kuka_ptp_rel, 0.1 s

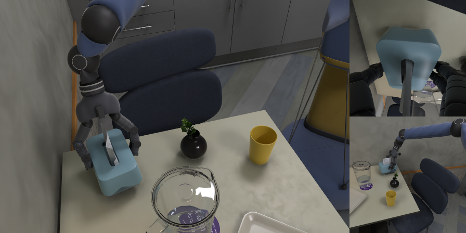R joints -59 133 34 68 -40 41 -23, 967 -572 90, 26 31 -91, -83 56 -4, 103, tips 0 -63 177, 15 63 178, -15 61 178. Torso joints 495. Camera 1302 -130 716, -60 -40 -69, -52 86 -5

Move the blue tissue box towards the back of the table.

PTP_REL {A1 -0.39, A2 -0.16, A3 0.63, A4 -0.56, A5 -0.59, A6 -0.33, A7 0.52}
GRIP(87.6)
